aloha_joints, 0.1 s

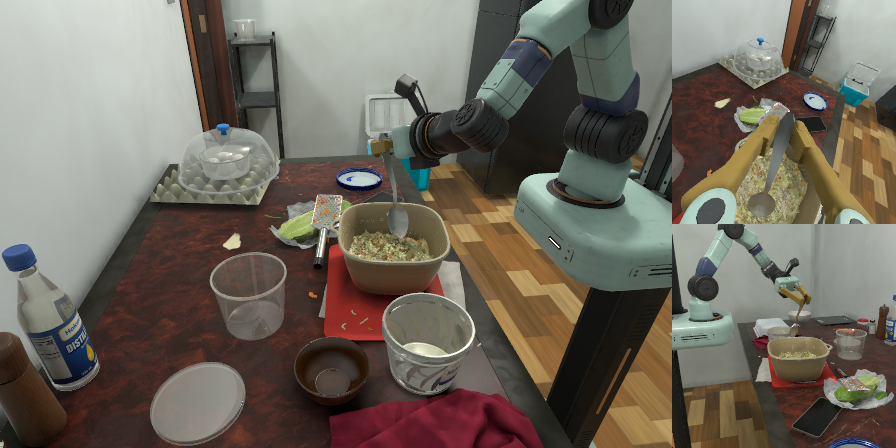R joints -21 24 118 -75 70 -39, 384 -96 1023, 35 -84 -41, -93 -37 -3, 14. Torso joints 708. Camera 534 583 1281, -8 -85 -51, -100 10 -1
[-0.361, 0.414, 2.060, -1.318, 1.223, -0.687, 0.14, 0.708]

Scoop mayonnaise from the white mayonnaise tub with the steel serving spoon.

[-0.478, 0.340, 2.065, -1.278, 1.189, -0.770, 0.00, 0.708]
